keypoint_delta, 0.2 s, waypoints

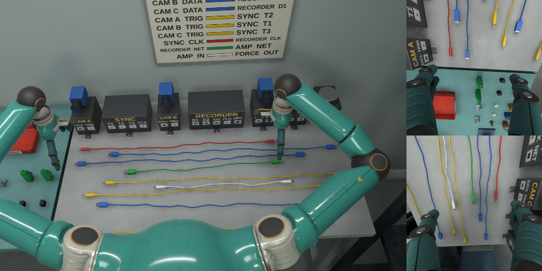R 209 971 685, 0 100 0, -3 0 100, 126, tips 0 -75 146, 12 74 147, -12 74 147. L -494 971 658, 0 100 0, 4 0 -100, 126, tips 0 75 145, 12 -74 147, -12 -74 147. Base. Camera 1913, -2 81 58, 100 3 0

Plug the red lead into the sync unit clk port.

R502513515499500508499500491t500510500i500490500m500490500 L501511515499500509500500492t500490500i500510500m500510500
